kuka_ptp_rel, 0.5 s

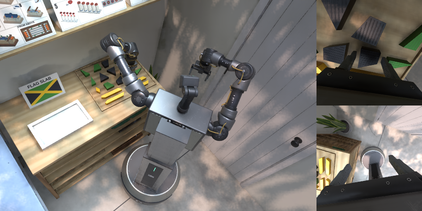R joints 139 3 -113 99 -62 45 -172, 456 -26 274, 0 0 -100, 0 -100 0, 110. L joints -40 128 11 117 -47 10 18, 412 477 38, 0 0 -100, 86 -51 0, 72. Torso joints 680. Base. Camera -751 63 1574, 54 5 -84, 35 -92 17

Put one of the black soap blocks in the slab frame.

L: PTP_REL {A1 -0.04, A2 -0.06, A3 -0.06, A4 0.05, A5 0.03, A6 -0.05, A7 -0.01}
L: GRIP(64.1)
